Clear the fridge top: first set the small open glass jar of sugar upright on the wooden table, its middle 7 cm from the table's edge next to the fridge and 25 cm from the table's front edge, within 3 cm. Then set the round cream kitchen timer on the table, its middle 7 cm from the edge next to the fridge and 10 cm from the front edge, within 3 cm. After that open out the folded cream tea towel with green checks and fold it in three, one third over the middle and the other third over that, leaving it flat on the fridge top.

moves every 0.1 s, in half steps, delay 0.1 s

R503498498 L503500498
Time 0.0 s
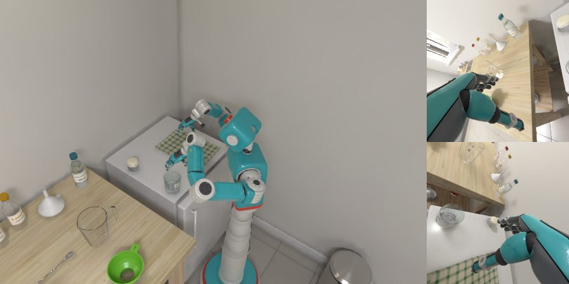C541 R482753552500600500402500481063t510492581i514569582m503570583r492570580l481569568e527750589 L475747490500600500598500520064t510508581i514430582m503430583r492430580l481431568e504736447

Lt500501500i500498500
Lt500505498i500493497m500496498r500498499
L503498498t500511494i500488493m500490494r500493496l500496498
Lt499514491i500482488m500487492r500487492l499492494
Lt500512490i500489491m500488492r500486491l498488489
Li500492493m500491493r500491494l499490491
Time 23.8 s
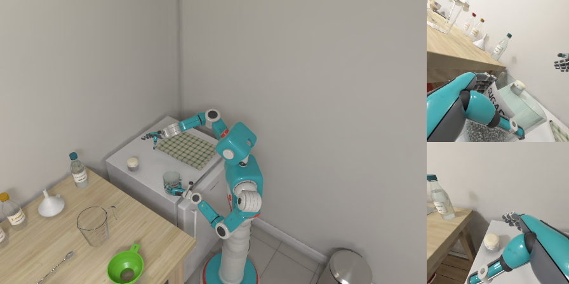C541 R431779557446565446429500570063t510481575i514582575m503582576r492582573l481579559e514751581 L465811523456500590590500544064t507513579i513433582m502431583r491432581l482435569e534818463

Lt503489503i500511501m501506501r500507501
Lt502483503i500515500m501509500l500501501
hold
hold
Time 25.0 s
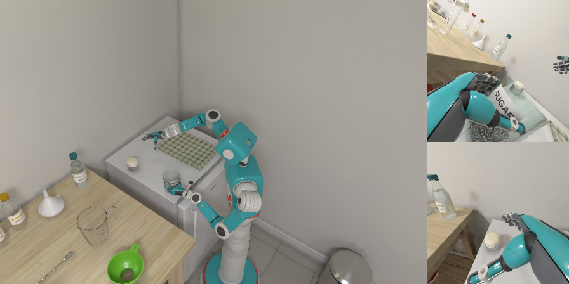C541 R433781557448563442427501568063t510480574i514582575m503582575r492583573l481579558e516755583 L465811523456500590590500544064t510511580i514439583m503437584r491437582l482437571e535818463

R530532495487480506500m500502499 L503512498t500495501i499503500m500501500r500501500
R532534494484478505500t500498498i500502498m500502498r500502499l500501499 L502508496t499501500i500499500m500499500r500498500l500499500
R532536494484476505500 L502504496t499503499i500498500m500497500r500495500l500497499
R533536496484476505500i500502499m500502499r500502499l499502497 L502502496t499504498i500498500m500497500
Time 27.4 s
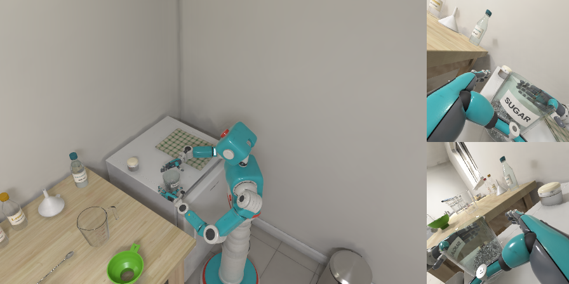C541 R463813544503514401400500497063t510476570i514587570m502588571r492588568l480582555e532803576 L463815519497503600600499503064t510525570i514412571m503412570r492412568l480418556e521809448

Li500499498
Li500498497
Li500498497
Li500498497
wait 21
R503498493 L503498501
R502500489 L503498505
R504504481 L502498511
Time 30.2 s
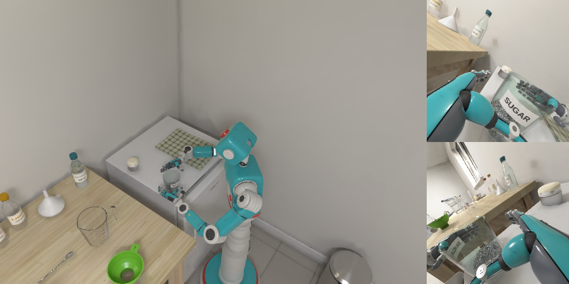C541 R463813543503514401400500497063t510476570i514587570m502588571r492588568l480582555e532803576 L463815519497503600600499503064t510525570i514412571m503412570r492412568l480417555e521809449

R506504475 L501500513
R506504472 L503500517
R506504472 L503498519
R505504473 L502500518
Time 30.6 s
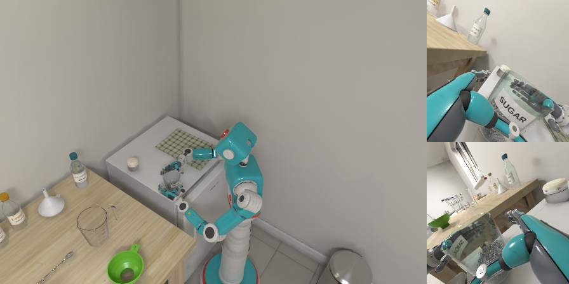C541 R463815538503514401400500497063t510476570i514587570m502588571r492588568l480582555e533805575 L463815523497503600600499503064t510525570i514412571m503412570r492412568l480417555e520809452

R504500476 L502502518
R503500482 L501502513
R503500486 L504498510
L502498503
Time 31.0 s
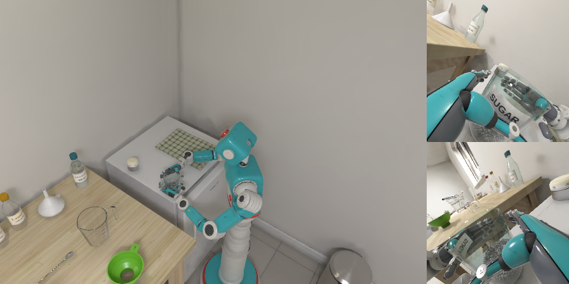C541 R463815534503514401400500497063t510476570i514587570m502588571r492588568l480582555e533806574 L463816526497503600600499503064t510525570i514412571m503412570r492412568l480417555e520810455

L503498501
hold
Rt500502502i500494505m500493505r500494505l502495506 Lt500498502i500508505m500506505r500506505l502505506
Rt500508507i500488509m500487509r500488509l502491509 Lt500492507i500513508m500512509r500512509l502509509
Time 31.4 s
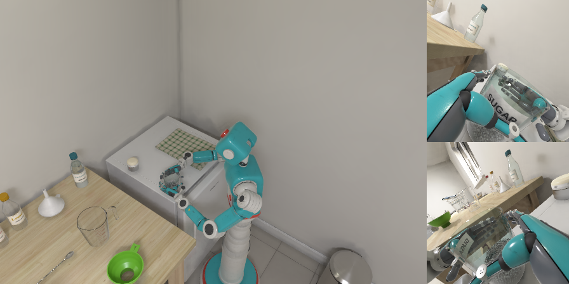C541 R463815533503514401400500497063t510476570i514587570m502588571r492588568l480582556e533806574 L463816527497503600600499503064t510525570i514413572m503412571r492412568l480418555e520810455

Rt500511508r500488508l501496505 Lt500489508m500512508r500512508l501504505
Ri500495504m500494504r500494504l500495504 Lm500506504r500506504l500504504
Rt500504503i500499500m500500499r500495503l500495503 Lt500495503i500508503m500500499r500509504l500507505
Rt500501500i500497501m500499499 Lt500500499i500512505m500500499l500508506
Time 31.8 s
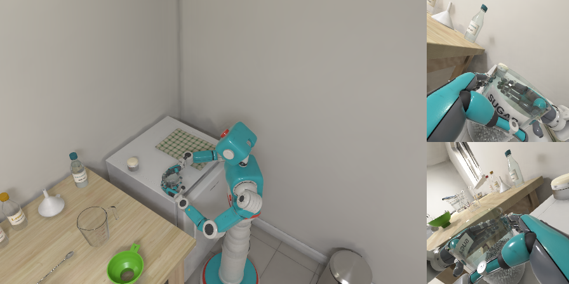C541 R464815534503514401400500497063t510483577i514577578m503576580r492576577l481574564e533806574 L463815527497503600600499503064t510517577i513424579m503423579r492424577l481425563e520810455

Rr500497502
Rt500505501i500494502m500495502r500495502l500498501 Lt499500499i500507502
Ri500495502r500495502 Lt499495502i500507502m500503502r500504501l500503502
Rt499505502i500496502m500496502r500496501 Lt500495503
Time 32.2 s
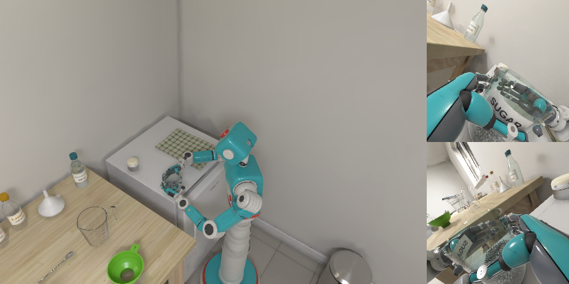C541 R463815534503514401400500497063t511484576i514573579m503575579r492572579l482568568e533806574 L463816527497503600600499503064t510518575i514430582m503423578r492430580l481431568e520810455

Rt499505502i500495502r500499500l499501500
Rt500506502i500494502m500497501r500498501 Li500508502m500502501r500502501l500502501
Rt500508503 Lm500502501
Rt500509503i500493502m500497501
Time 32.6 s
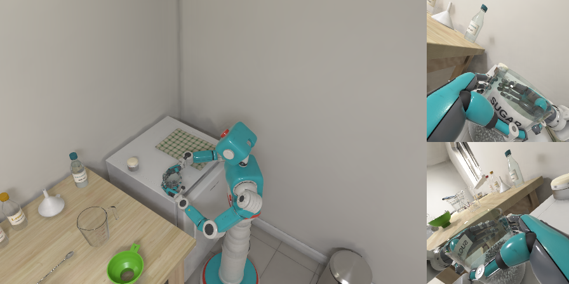C541 R464815534503514401400500497063t511485578i514572580m503572581r492571580l481567568e533806574 L463816527497503600600499503064t510516577i513430582m503427580r492431580l481435570e520810455

Rt500511503m500496501r500496501
Rt500512504i500492503
Rt500512504i500490503m500495501
Rt500514504m500494501
Rt500519505i499486504m500490502l500497502
Rt500523504i499484504r500496501
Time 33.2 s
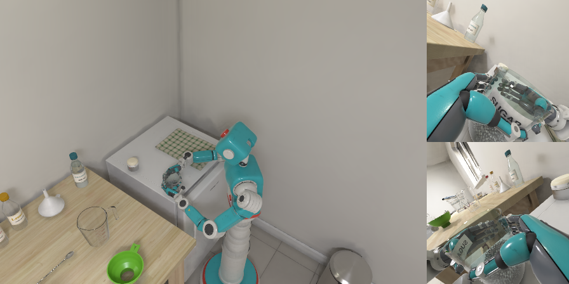C541 R463815534503514401400500497063t511486578i514572581m503572581r492571580l481567569e533806574 L463816527497503600600499503064t510516577i514430582m503428581r492431580l481435570e520810455

hold
Rt500525504i500482504m500490501r501495501
L503496501
R501492494 L503492501
R503486493i500481504m500488501r500495501 L504484502t499498500i500508502r500503501
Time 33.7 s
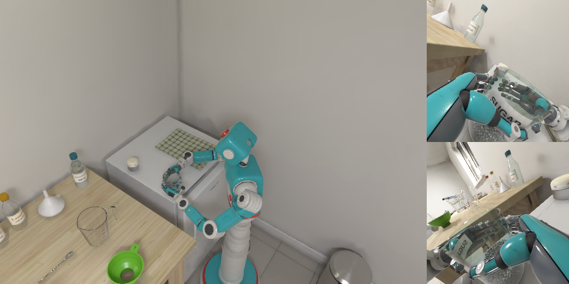C541 R463815534503514401400500497063t511487579i514572581m502572582r492570580l481565570e533805574 L463815526497503600600499503064t510516577i513429581m503428581r491431580l481435570e520809455

R504478495 L506476501
R504476495 L507476503
R501482494 L505482504
R501488494t499522503i500482504m501489501 L504488502
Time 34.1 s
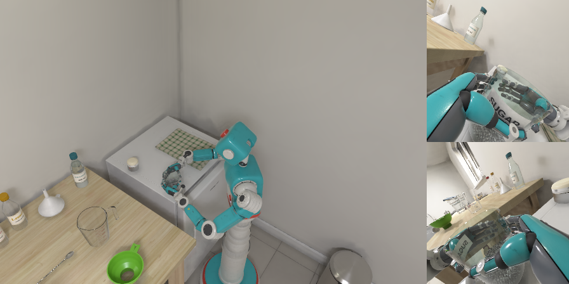C541 R463811534503514401400500497063t511487579i514572581m502572582r492570580l481565570e533804576 L463812526497503600600499503064t509515577i513429581m503428581r491430580l481435570e518807453

L504492502
hold
hold
R503494493 L506492501
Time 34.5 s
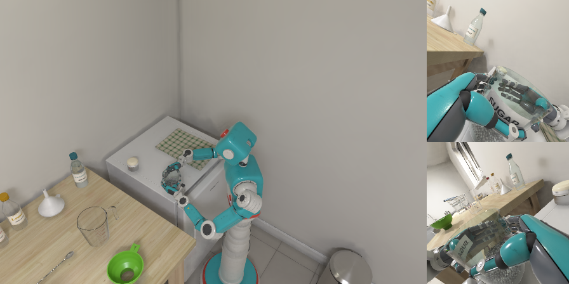C541 R463811534504514401400500496063t511487579i514572581m503572582r492571580l481565570e533804576 L463811526497503600600499503064t509515577i513428581m503428581r491430580l481435569e518807452

R502488492 L504486500
R500480488t499520503r501494501 L502478496t501500500r501504501l500501501
R499472487t499516503i500483504m500490501 L501472494
R498466485t498513503i500485504r500495501 L501466494
